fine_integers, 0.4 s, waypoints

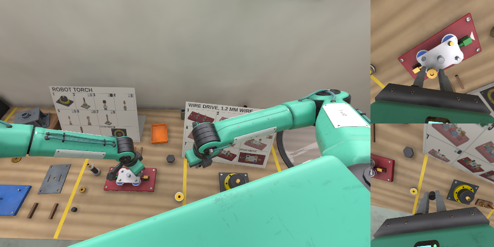R 369 -162 183, 5 1 -100, 11 -99 0, 17. L 469 98 65, 0 1 -100, 87 50 0, 33. Base. Head -18 53. Camera 126 -23 815, 57 -19 -80, -31 -95 0
36862,-16200,18271,-31329,-1719,-766,1688,46941,9798,6526,-15739,-27143,-123,3348,0,0,0,-3140,9254

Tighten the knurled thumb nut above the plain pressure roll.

36877,-16208,18255,-31335,-1719,-758,11,47032,9706,6545,-8880,-30141,-128,3348,5,0,-2,-3128,9253
